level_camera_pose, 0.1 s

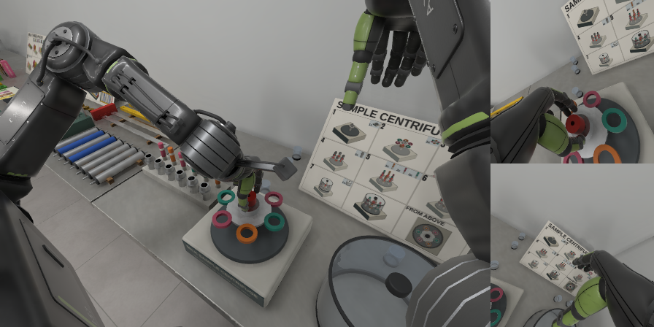R 169 128 327, 0 100 0, 67 0 74, 96, tips 15 -12 123, 21 106 124, 4 106 125, -13 107 122, -28 104 102. L -2 378 357, 1 100 0, -33 0 -94, 42, tips 15 -18 124, 24 -75 126, 6 -76 125, -10 -41 67, -21 -39 60. Base. Camera 550, -2 62 78, 100 3 0
R542532332500600500567500574096t500500500i500500500m500500500r500500500l500500500 L500594339501600500467500406042t500500500i500500500m500500500r500500500l500500500 B500500500

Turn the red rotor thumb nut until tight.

L500595339500600500494500400042i500499500r500500499
